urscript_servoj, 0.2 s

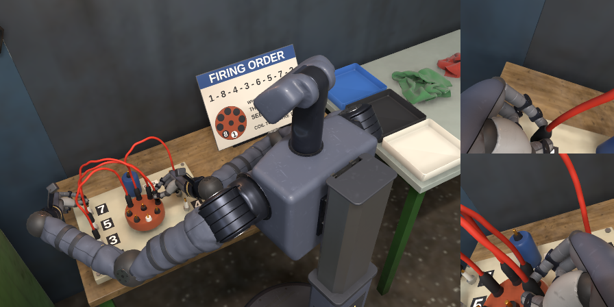R joints 51 -5 -90 98 -11 -86 147, 463 224 142, 42 72 -55, 87 -50 0, 5, tips 17 32 124, 16 59 125, 7 45 62, -10 44 55, -22 42 51. L joints 33 38 5 57 80 -72 3, 627 418 115, 8 -80 -59, -98 -17 11, 5, tips 16 -32 124, 20 -58 125, 7 -45 63, -10 -43 55, -22 -42 51. Torso joints 680. Base. Camera -459 571 1218, 59 -41 -70, -62 -78 -6
servoj([0.8930, -0.0824, -1.5645, 1.7109, -0.1904, -1.5096, 2.5702]) # right
rq_move(242) # right
set_thumb([0.017, 0.032, 0.124]) # right
set_index([0.016, 0.059, 0.125]) # right
set_middle([0.007, 0.045, 0.062]) # right
set_ring([-0.010, 0.044, 0.055]) # right
set_little([-0.022, 0.042, 0.051]) # right
servoj([0.5813, 0.6685, 0.0918, 0.9902, 1.3959, -1.2650, 0.0560]) # left
rq_move(243) # left
set_thumb([0.016, -0.032, 0.124]) # left
set_index([0.020, -0.058, 0.125]) # left
set_middle([0.007, -0.045, 0.063]) # left
set_ring([-0.010, -0.043, 0.055]) # left
set_little([-0.022, -0.042, 0.051]) # left
set_torso([0.680])
set_base([0.000, 0.000, 0.0000])

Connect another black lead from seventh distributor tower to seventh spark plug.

servoj([0.8723, -0.0888, -1.5789, 1.6728, -0.2047, -1.4824, 2.5826]) # right
rq_move(255) # right
set_thumb([0.019, 0.058, 0.113]) # right
set_index([0.021, 0.033, 0.113]) # right
set_middle([0.007, 0.045, 0.063]) # right
set_ring([-0.011, 0.043, 0.056]) # right
set_little([-0.021, 0.042, 0.051]) # right
servoj([0.5943, 0.6563, 0.0840, 0.9341, 1.3922, -1.2575, 0.0184]) # left
rq_move(255) # left
set_thumb([0.021, -0.059, 0.113]) # left
set_index([0.021, -0.034, 0.114]) # left
set_base([0.000, 0.000, 0.0003])
